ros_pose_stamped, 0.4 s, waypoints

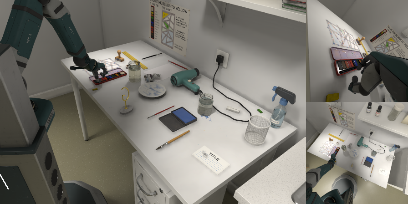R 505 -250 34, 9 -17 -98, 92 -37 15, 12, tips 17 28 106, 17 66 108, 7 44 74. Base. Camera -684 -463 717, 81 -5 -58, -6 -100 1
pose: {position: {x: 0.5047, y: -0.2501, z: 0.0337}, orientation: {x: 0.829, y: 0.551, z: -0.011, w: 0.098}}
gripper: {position: 0.0124}
thumb: {thumb_x: 0.0174, thumb_y: 0.0276, thumb_z: 0.1058}
index: {index_x: 0.0173, index_y: 0.0664, index_z: 0.1080}
middle: {middle_x: 0.0066, middle_y: 0.0436, middle_z: 0.0737}
base: {forward: 0.0000, left: 0.0000, turn_left: 0.000}

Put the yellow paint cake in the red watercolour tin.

pose: {position: {x: 0.4643, y: -0.2362, z: 0.0313}, orientation: {x: 0.690, y: 0.685, z: -0.145, w: 0.185}}
gripper: {position: 0.0131}
thumb: {thumb_x: 0.0173, thumb_y: 0.0274, thumb_z: 0.1058}
index: {index_x: 0.0169, index_y: 0.0669, index_z: 0.1078}
middle: {middle_x: 0.0066, middle_y: 0.0436, middle_z: 0.0738}
base: {forward: 0.0002, left: 0.0000, turn_left: 0.000}
